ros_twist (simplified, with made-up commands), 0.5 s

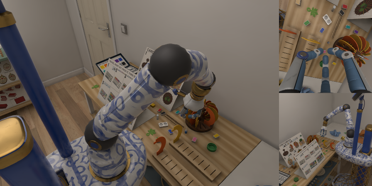R 480 -12 184, 4 28 -96, 99 -10 1, 14, tips 0 -15 147, 13 7 147, -13 8 146. Base. Camera -58 -426 821, 44 67 -60, 80 -59 -6

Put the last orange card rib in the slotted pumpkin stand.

twist: {linear: {x: -0.055, y: 0.003, z: -0.001}, angular: {x: 0.04, y: 0.00, z: 0.67}}
gripper: {position: 0.014}
thumb: {thumb_x: 0.000, thumb_y: 0.000, thumb_z: 0.000}
index: {index_x: 0.000, index_y: 0.000, index_z: 0.000}
middle: {middle_x: 0.000, middle_y: 0.000, middle_z: 0.000}
cmd_vel: {linear: {x: 0.000, y: 0.000}, angular: {z: 0.000}}
